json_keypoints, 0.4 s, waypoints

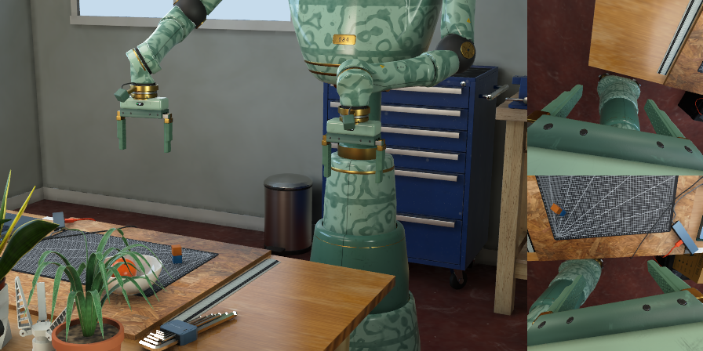R 389 -425 242, 5 0 -100, 16 -99 1, 110. L 369 114 223, 0 0 -100, 0 -100 0, 110. Camera 2076 747 670, -87 -43 -24, -45 89 0
{"right": {"points": [382.9, -424.9, 361.4, 378.7, -360.3, 241.2, 399.0, -488.7, 241.9]}, "left": {"points": [369.6, 114.0, 342.6, 369.1, 49.1, 222.6, 369.3, 179.1, 222.7]}}

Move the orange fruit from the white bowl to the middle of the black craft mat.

{"right": {"points": [426.1, -403.5, 342.4, 419.3, -340.8, 221.4, 453.1, -466.3, 224.3]}, "left": {"points": [384.1, 198.5, 297.8, 384.0, 133.6, 177.8, 384.1, 263.6, 177.8]}}
